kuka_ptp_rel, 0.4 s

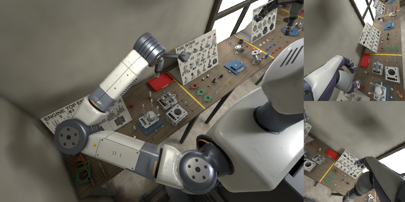R joints 51 121 4 122 126 -89 29, 275 -358 622, 0 0 -100, 100 0 0, 96, tips 15 -12 123, 21 106 124, 4 106 125, -13 107 122, -28 104 102. L joints 91 40 -59 122 85 -87 37, 442 65 478, 0 0 -100, -72 70 -1, 27, tips 15 -26 124, 24 -68 125, 6 -69 125, -10 -40 66, -21 -39 59. Torso joints 830. Base. Camera 87 344 950, 44 -31 -84, -58 -82 0

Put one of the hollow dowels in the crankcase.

R: PTP_REL {A1 0.30, A2 -0.12, A3 -0.26, A4 0.18, A5 -0.10, A6 -0.02, A7 0.06}
L: PTP_REL {A1 -9.16, A2 11.48, A3 2.43, A4 5.01, A5 7.81, A6 7.65, A7 -21.43}
L: GRIP(30.0)
SET_torso({t1 1.0})
